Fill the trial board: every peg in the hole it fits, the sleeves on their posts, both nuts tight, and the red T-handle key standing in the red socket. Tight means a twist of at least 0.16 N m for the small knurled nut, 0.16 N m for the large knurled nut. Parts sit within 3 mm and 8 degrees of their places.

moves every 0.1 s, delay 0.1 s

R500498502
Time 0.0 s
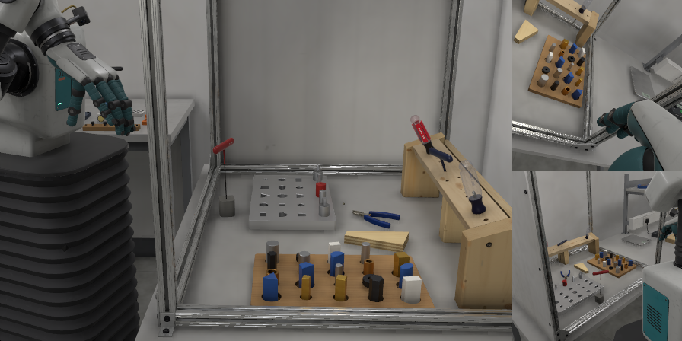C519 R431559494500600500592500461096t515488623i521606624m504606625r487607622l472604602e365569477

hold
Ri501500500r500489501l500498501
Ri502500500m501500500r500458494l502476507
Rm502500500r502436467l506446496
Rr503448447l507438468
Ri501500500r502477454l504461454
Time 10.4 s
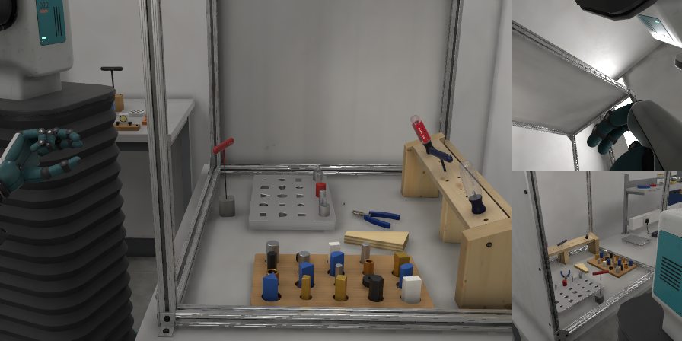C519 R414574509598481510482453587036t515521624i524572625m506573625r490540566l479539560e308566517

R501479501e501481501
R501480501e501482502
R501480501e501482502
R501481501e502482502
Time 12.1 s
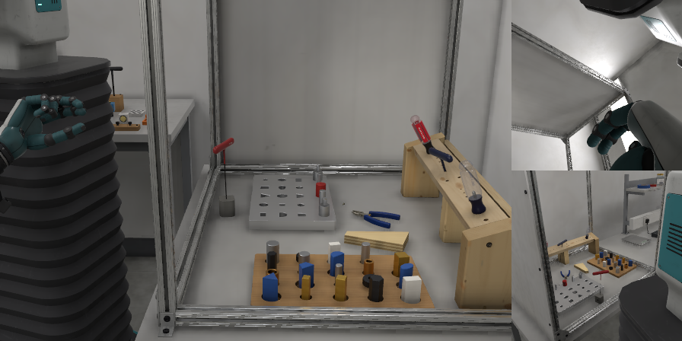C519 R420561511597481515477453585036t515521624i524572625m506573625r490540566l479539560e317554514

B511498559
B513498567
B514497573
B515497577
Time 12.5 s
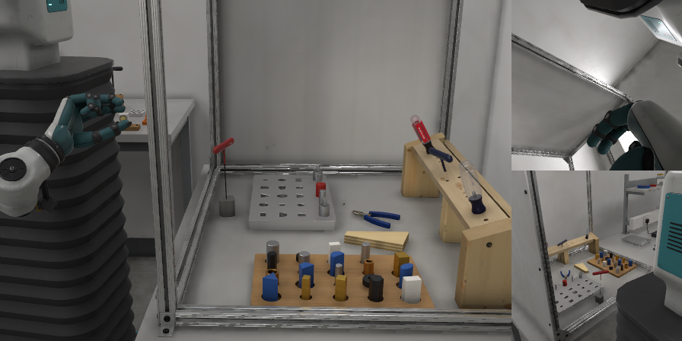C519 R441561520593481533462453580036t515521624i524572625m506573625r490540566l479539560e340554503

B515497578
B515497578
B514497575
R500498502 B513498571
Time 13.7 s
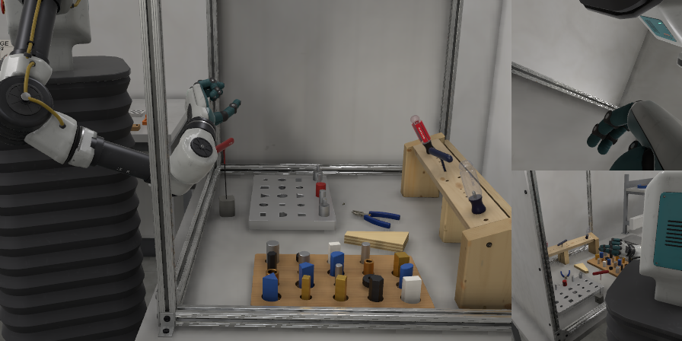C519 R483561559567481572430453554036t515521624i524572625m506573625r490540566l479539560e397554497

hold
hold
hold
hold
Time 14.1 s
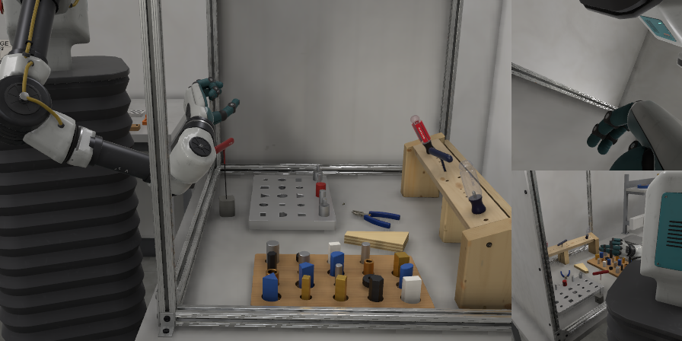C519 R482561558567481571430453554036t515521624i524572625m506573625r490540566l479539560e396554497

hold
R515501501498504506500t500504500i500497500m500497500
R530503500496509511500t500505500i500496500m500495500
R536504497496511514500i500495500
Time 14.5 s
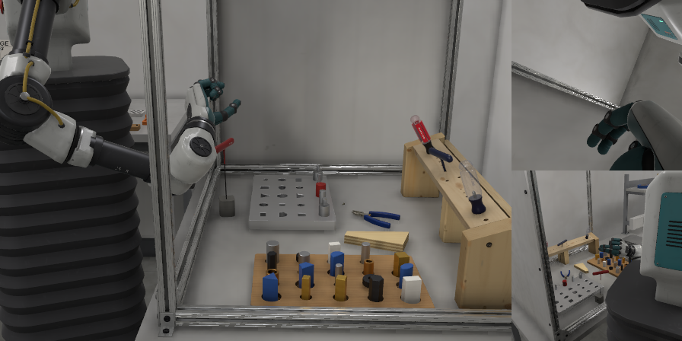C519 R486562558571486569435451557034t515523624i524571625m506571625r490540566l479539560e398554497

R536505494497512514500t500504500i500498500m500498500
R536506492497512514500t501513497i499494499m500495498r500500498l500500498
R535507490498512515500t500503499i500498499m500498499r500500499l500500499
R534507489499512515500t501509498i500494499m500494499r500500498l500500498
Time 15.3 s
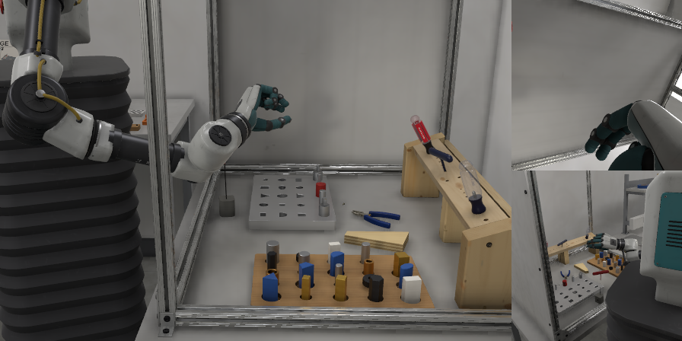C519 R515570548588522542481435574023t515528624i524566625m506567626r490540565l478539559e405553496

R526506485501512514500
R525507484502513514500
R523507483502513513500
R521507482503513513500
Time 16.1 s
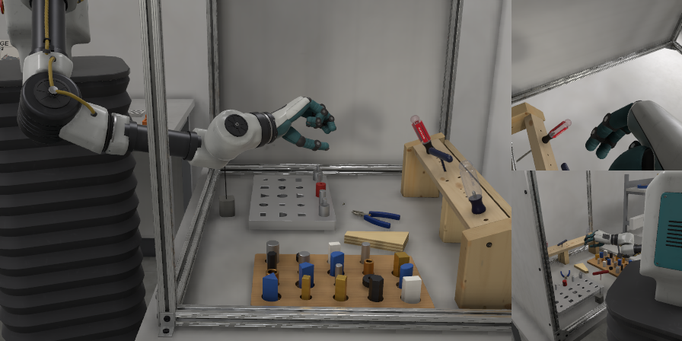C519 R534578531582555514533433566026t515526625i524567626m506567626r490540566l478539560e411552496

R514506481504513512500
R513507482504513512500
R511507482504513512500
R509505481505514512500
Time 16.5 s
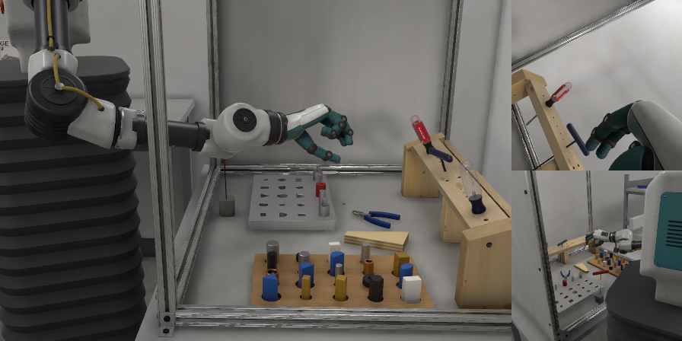C519 R540582522573569504556437553026t515526625i524567626m506567626r490540566l478539560e414551496

R508504481505514511500
R507506481505514511500
R506506482505513510500
R503505482505513510500
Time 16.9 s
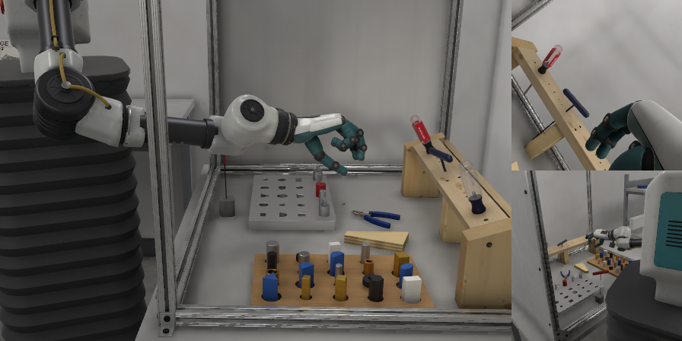C519 R542585513560580497575444535026t515526625i524567626m506567626r490540566l478539560e417551496

R502504482505514511500
R501504483505514511500
R500505484505514510500
R498504484505514510500
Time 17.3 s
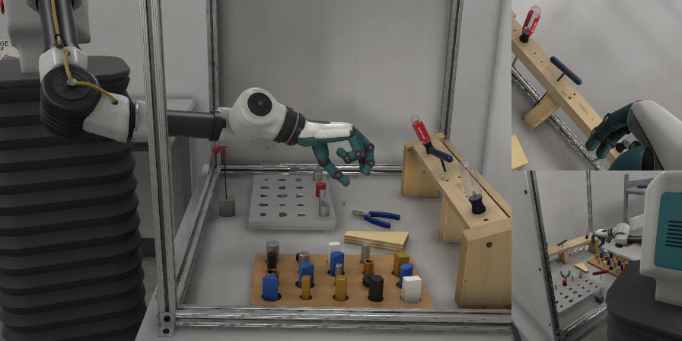C519 R543588505546588493588455515026t515526625i524567626m506567626r490540566l478539560e420550496

R497503484505514510500
R495503485505514510500
R495503485505514510500
R494502486504514509500
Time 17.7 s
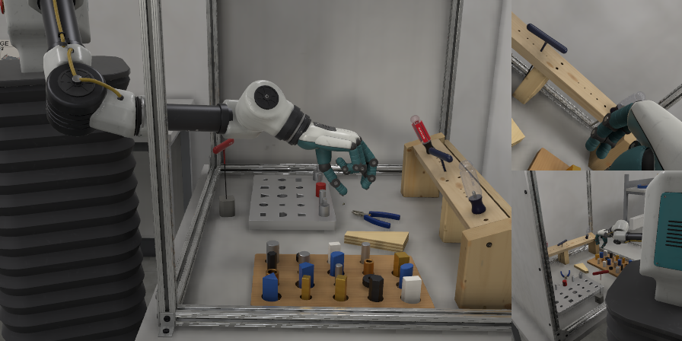C519 R541591498531595493594468493026t515526625i524567626m506567626r490540566l478539560e423548496

R493502487504514509500
R491502488504514509500
R490501489505514510500
R489501489505515510500
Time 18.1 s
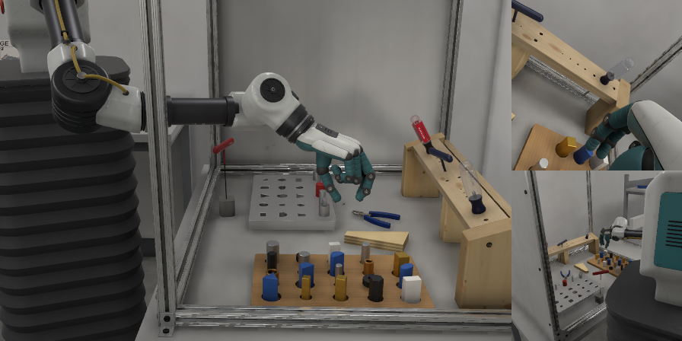C519 R537593492517598495594482471026t515526625i524567626m506567626r490540566l478539560e425547495

R490500490504515509500
R489499490503514509500
R489498491503513508500
R492497495502509505500
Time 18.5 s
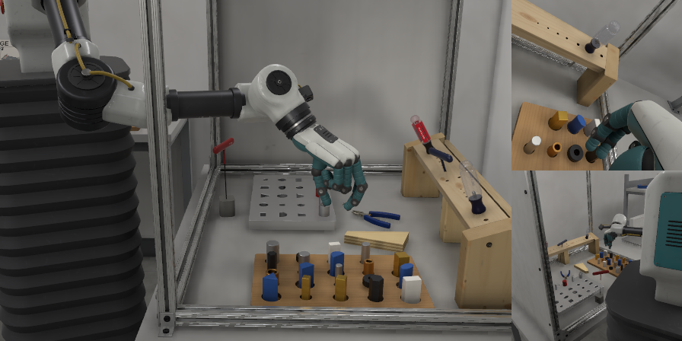C519 R532594488503600499587497451026t515526625i524567626m506567626r490540566l478539560e428546495

hold
R499498501500500501500
hold
hold
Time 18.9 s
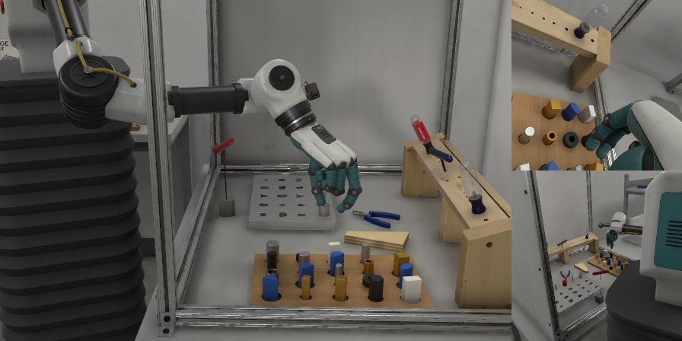C519 R531593487500600500585500447026t515526625i524567626m506567626r490540566l478539560e428546495

R500505498
R501512494
R502520490
R504525487
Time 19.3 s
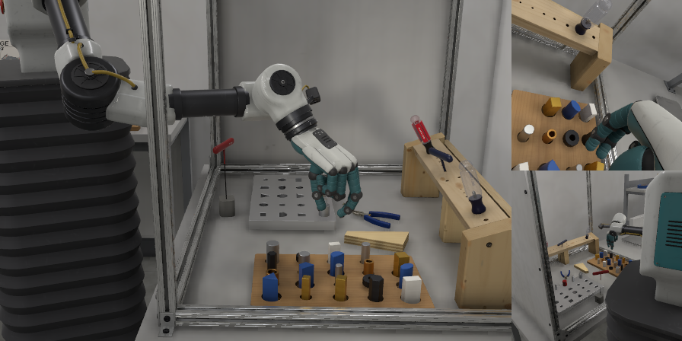C519 R531597485500600500585500447026t515526625i524567626m506567626r490540566l478539560e429548498

R504528486
R503526487
R502520489
R501512493
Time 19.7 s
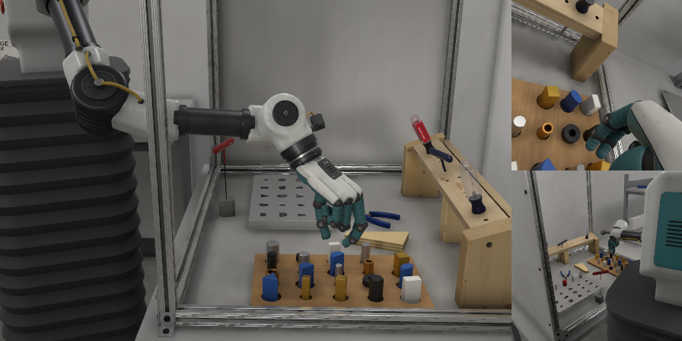C519 R533609479499600501585501447026t515526625i524567626m506567626r490540566l478539560e432552503

R500505497
R499501500
hold
hold
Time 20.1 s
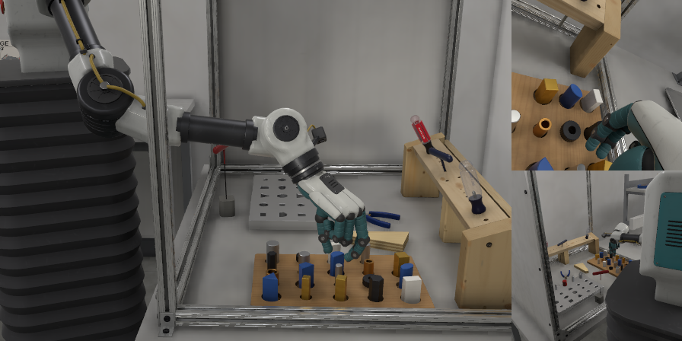C519 R533611477500600500585500447026t515526625i524567626m506567626r490540566l478539560e433552504

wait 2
R499503501
R498508501
R498511501
R499511501
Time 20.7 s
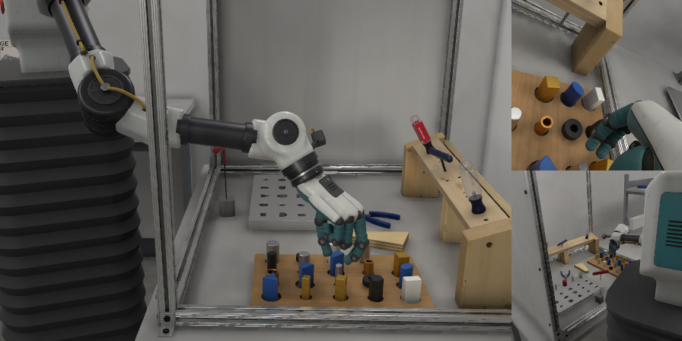C519 R533614477500600500585500447026t515526625i524567626m506567626r490540566l478539560e433554506

R499511501
R499509500
hold
R499500501
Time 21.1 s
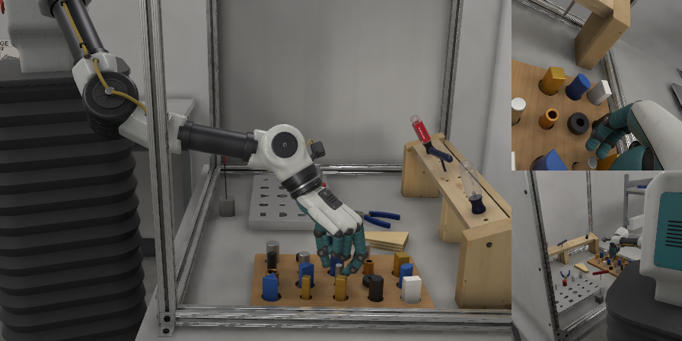C519 R533619477500600500585500447026t515526625i524567626m506567626r490540566l478539560e434555508

hold
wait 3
R499498500
hold
hold
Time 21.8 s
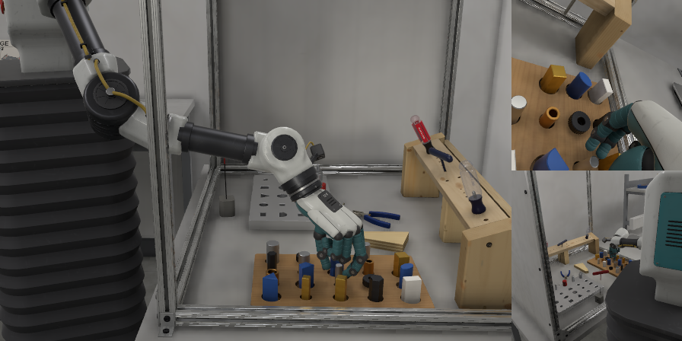C519 R533619477500600500585500447026t515526625i524567626m506567626r490540566l478539560e434555508

hold
Rt500506500i500495500m500494500
hold
Rt500506500i500494500m500494500
Rt500505500i500494500m500494500
Rt500505500i500494500m500494500
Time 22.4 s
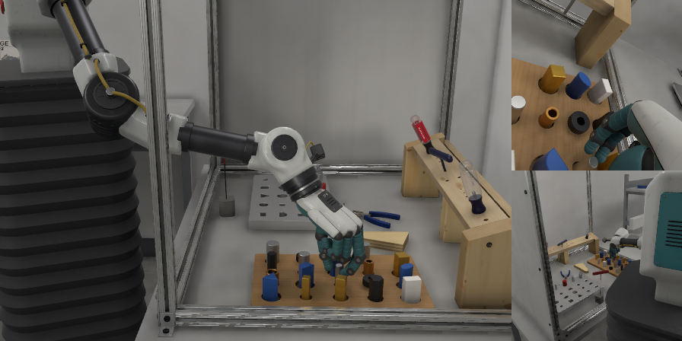C519 R533619477500600500585500447014t515532625i524562626m506561626r490540566l478539560e434555508

Rt500505500i500494500m500494500
Rt500505500i500494500m500494500
Rt500504499i500497499m500497499
Rt502514495i498493497m499494496r500500498l501500498
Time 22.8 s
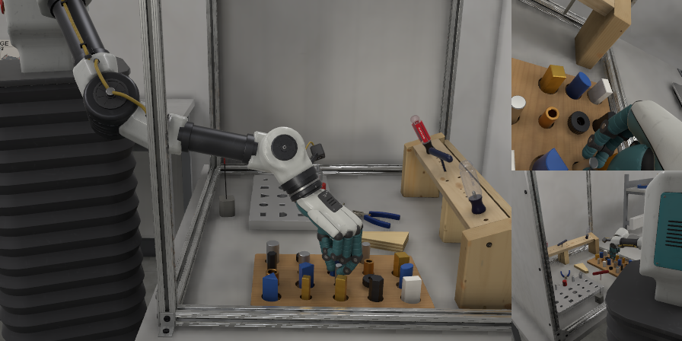C519 R533619477500600500585500447005t515536625i524556626m506555627r490540566l478539560e434555508

Rt503524490i497490495m499490494r500500497
Rt503525489i497488495m499490494l501500497
Rt503524489i497485494m500490495r500500497
Rt503521491i496481493m500495498r500500497l501500497
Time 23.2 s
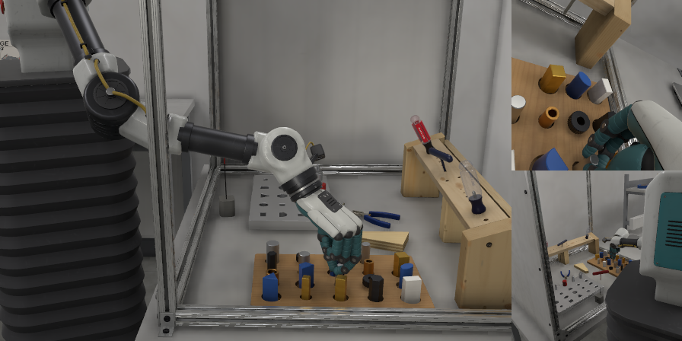C519 R533619477500600500585500447000t515541623i524559626m506549622r490540563l479539557e434555508

Ri496481492m500497499
Rr500500497l500500498
R499495501i496480491m500498499l500500498
R499490501
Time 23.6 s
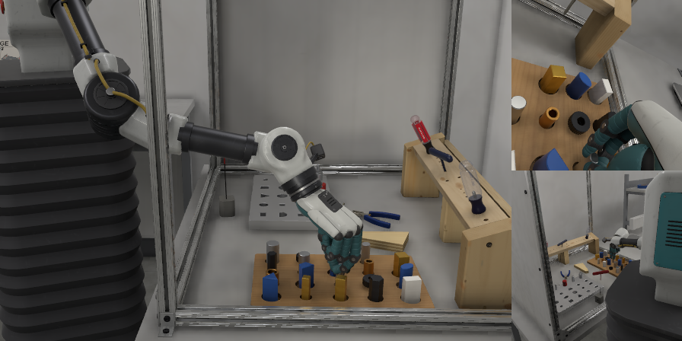C519 R533619477500600500585500447000t515541623i524558626m506548623r490540560l479539554e434555508

R499483501i496481492m500499500r500501497l500501498
R499476501i498483493
R500471501
R499470501t502520491i496480492r499501499l500501499
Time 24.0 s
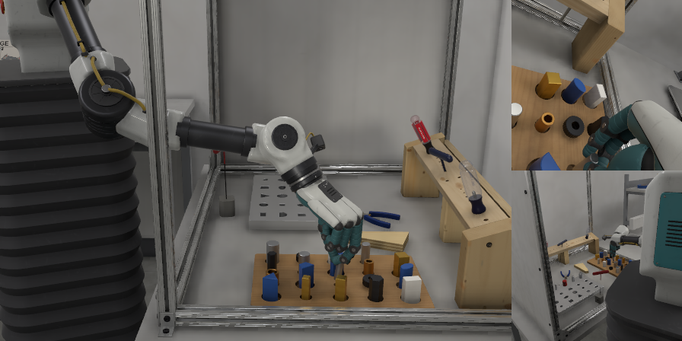C519 R533612477500600500585500447000t515542623i525558626m506548623r490541557l479540552e432552503

R499472501t503520491i494479491m500497499
R499478501t504521491i495484494m499493496r499501499l500501499
R500486501
R499493501
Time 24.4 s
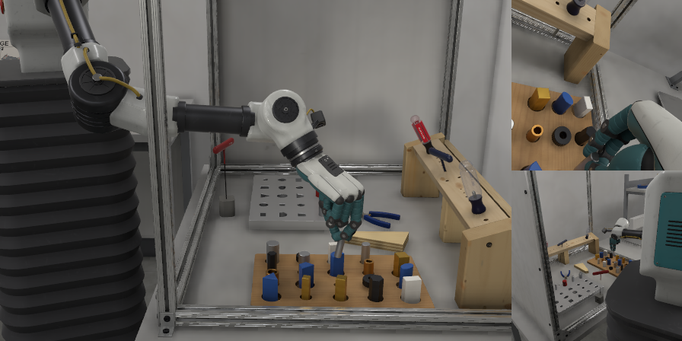C519 R533602477500600500585500447000t515543623i523560627m505546622r490542556l478541551e431548499

Rt503520491i496482493m500495497r500502499
hold
Ri496488495
hold
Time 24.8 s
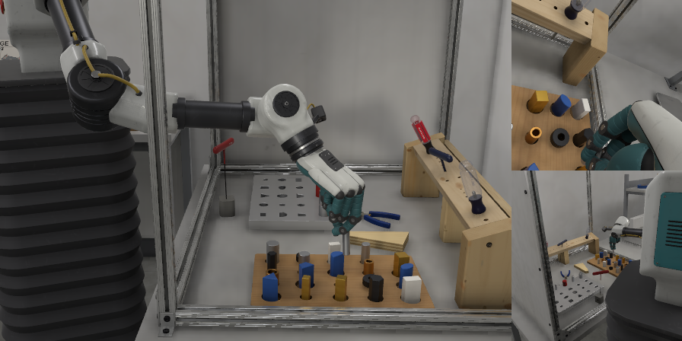C519 R533602477500600500585500447000t516548622i524554625m504546622r490543556l478541551e431548498

R500498501
hold
hold
hold
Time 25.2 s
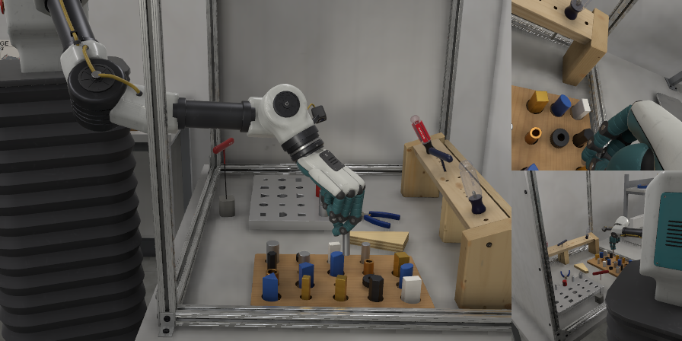C519 R533602477500600500585500447000t516548621i524554625m504546622r490543556l478541551e431548498

hold
hold
hold
hold
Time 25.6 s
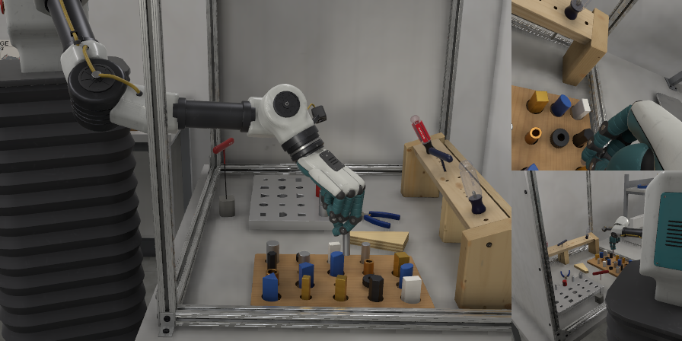C519 R533602477500600500585500447000t516548621i524554625m504546622r490543556l478541551e431548498

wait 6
R498502501502500500500
R497506502505500501500
R495511502508500501500
R495515502510500501500
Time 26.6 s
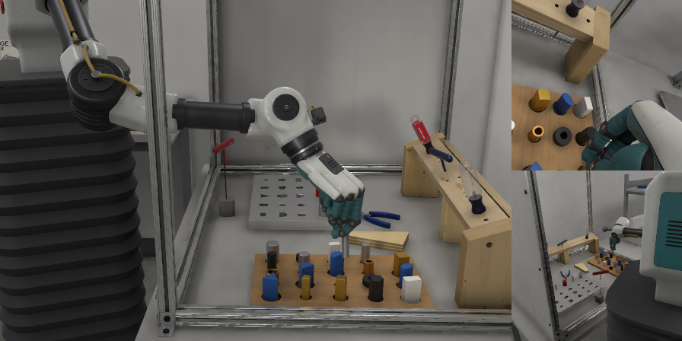C519 R532604478499600505585503447000t516548621i524554625m504546622r490543556l478541551e431547498

R494520502509500501500
R496522502507500501500t502515492
R498519502
R499514502501500500500
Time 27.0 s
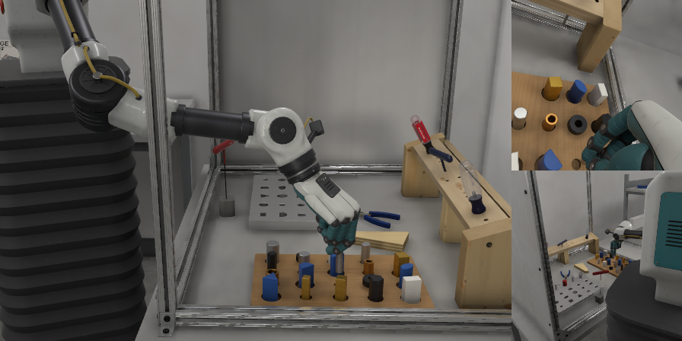C519 R531613478498599517585511448000t516549621i523553625m504546622r490543556l478541551e432549501

R499507501
R499501501
hold
hold
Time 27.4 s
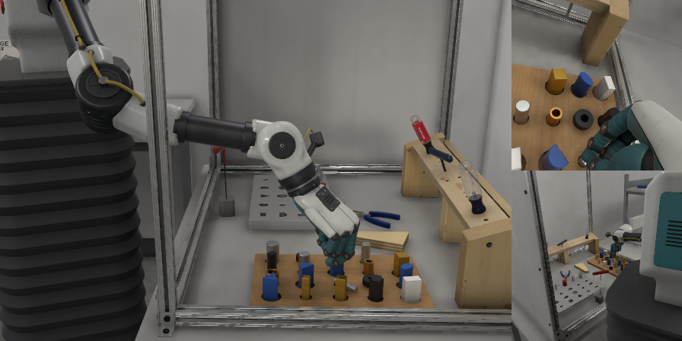C519 R531616479498598517585511448000t516549621i523553625m505546622r490543556l478541551e433550502

R499494501498501500500
R500490501495502500500
R501486501492502499500
R502484501490503498500
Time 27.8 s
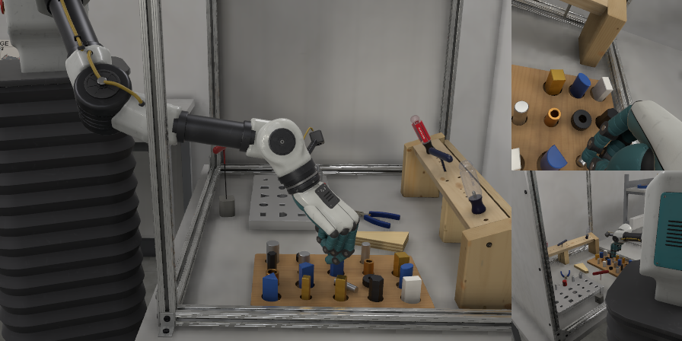C519 R531614478498599513584509446000t516549621i523553625m505546622r490543556l478541551e432551502

R508484497491505499500
R514485493493508500500
R521487489495510500500
R522491488498510500500
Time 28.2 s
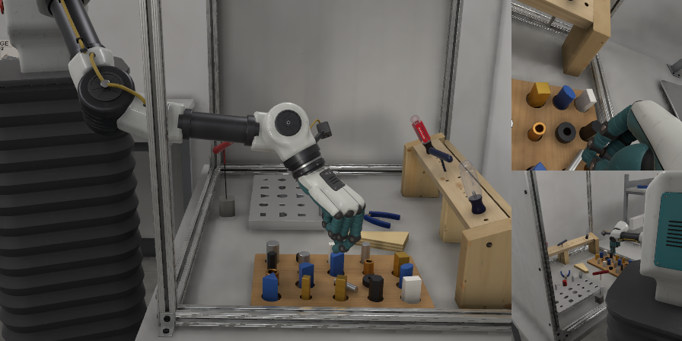C519 R535608476500600501579501438000t516549621i523553625m505546622r490543556l478541551e438552507

R519493490499508500500
R513494493499506500500
R506496497
hold
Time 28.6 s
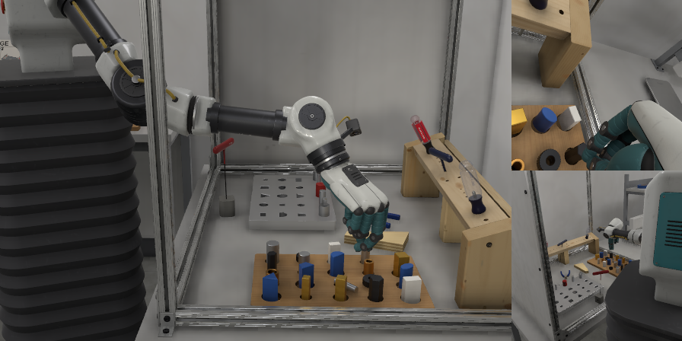C519 R543606471499600500572501430000t516549621i523553625m505546622r490543556l478541551e448549514

hold
hold
hold
Rt502514493m501497498
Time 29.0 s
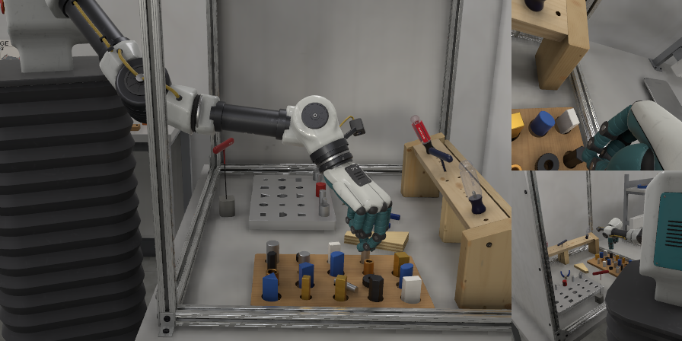C519 R543606471500600500572500430000t516549621i523553625m505546622r490543556l478541551e448549514

Rt501507497i499497499m501495496
Rt500485505i501516504m500490483r500499502
Rt498464506i498532503m499490468r500498504l500499501
Rt496451504i493546498m500497458r500498507l501498505
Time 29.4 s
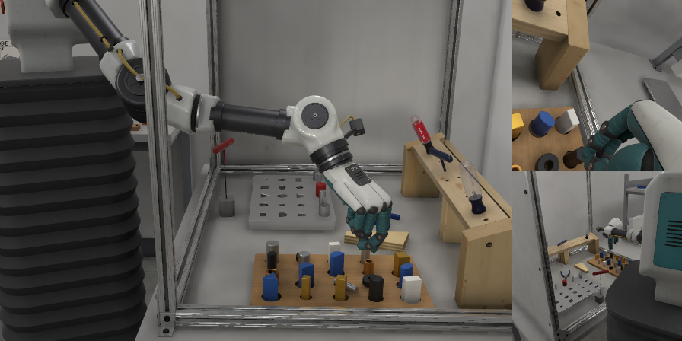C519 R543606471500600500572500430001t517537625i524568629m504537605r490542557l478541551e448549514

Rt498459500i494534496r500498508l500499505
Rt501472497i495522495m501507485l500499504
Rt501483496i497509497r500499503l500500502
Rm500502497r500500502l500500502
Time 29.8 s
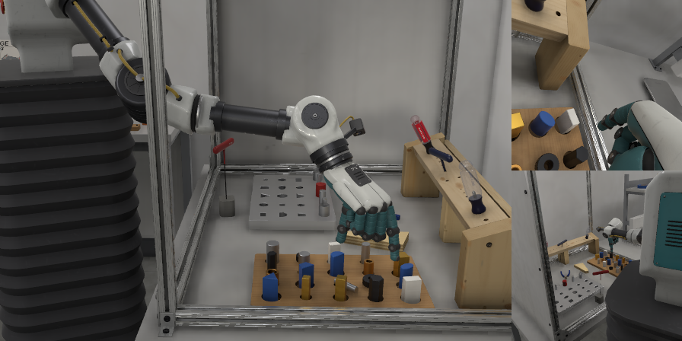C519 R543606471500600500572500430066t515493625i517604624m506543575r490540565l478539556e448549514

Rl501500502
hold
Rt500503501i500496501l501499502
R498498501500499500500t500518502i500481502
R496499500500496500500l500500501
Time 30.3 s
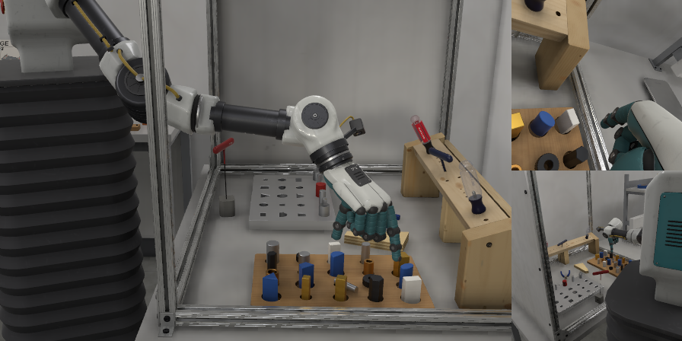C519 R543606471500600500572500430069t515490623i516604624m506544574r490540566l479539559e448549514

R493501498500494500500i500485500
R490502497500492500500t500509499i500488500
R488503496500489499500t500511499i500487500
R487504495501487499500t500512499i500487500
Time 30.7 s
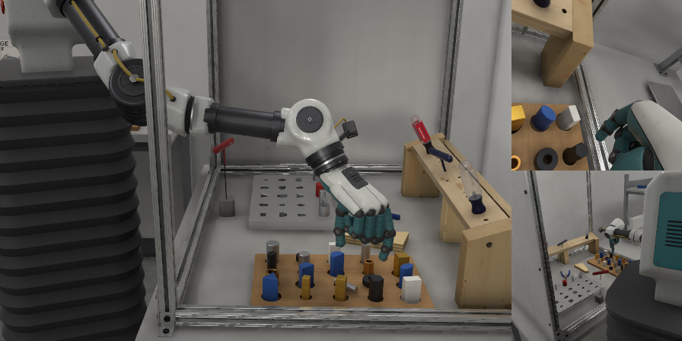C519 R540608470500600500578500438040t515508625i515582625m506544574r490540566l479539559e443550509

R487504494501486500500t500512500i500488500
R487504494500486500500t500510500i500496500
R488504496500487500500t500508500i500496500
R489504497500490500500t500500499i500497500r500500499
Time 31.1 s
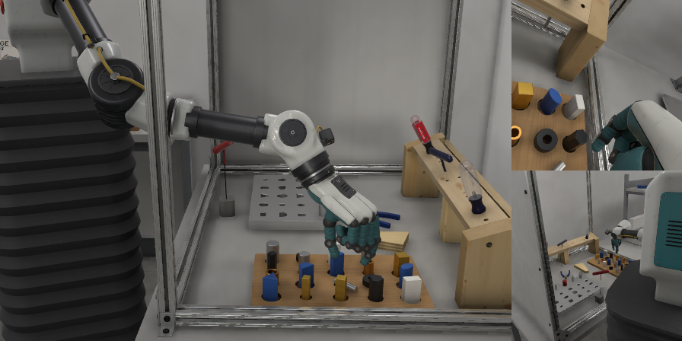C519 R535610467500600500589500454020t515522624i516570625m506544574r490540566l479539559e436548502

R492502498500492500500t500499500i499499500r500500499
R494501499500494500500t500501500i500498500
R496499499t500507499i500494498m500500498r500500499l500500499
Rt500503500i500499500m500500501r500500501l500500501
